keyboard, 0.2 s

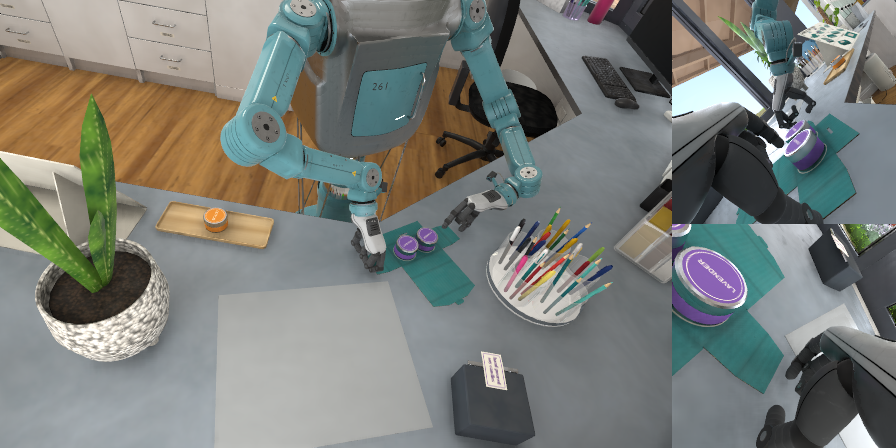R 163 766 580, -15 99 -1, 47 7 -88, 21, tips 16 22 106, 17 73 108, 6 44 75. L 414 726 688, -44 86 -24, 76 50 41, 55, tips 15 1 125, 15 -94 125, 6 -44 74. Base. Camera 773, 9 74 67, 99 -12 0

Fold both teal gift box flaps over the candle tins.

R> d1 f1 L> d1 f3 s1 x1
